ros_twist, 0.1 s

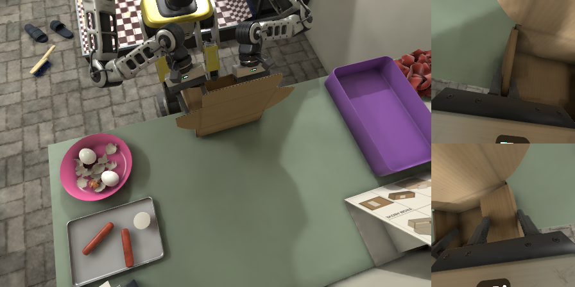R 442 -53 875, 58 16 -80, 2 -98 -18, 60. L 437 146 829, 58 2 -81, 3 -100 0, 9. Base. Camera 793 -127 1498, -32 14 -94, 29 96 4

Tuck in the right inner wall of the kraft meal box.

right_twist: {linear: {x: 0.000, y: 0.000, z: 0.000}, angular: {x: 0.00, y: 0.00, z: 0.00}}
right_gripper: {position: 0.060}
left_twist: {linear: {x: 0.000, y: 0.000, z: 0.000}, angular: {x: 0.00, y: 0.00, z: 0.00}}
left_gripper: {position: 0.000}
cmd_vel: {linear: {x: 0.000, y: 0.000}, angular: {z: 0.00}}
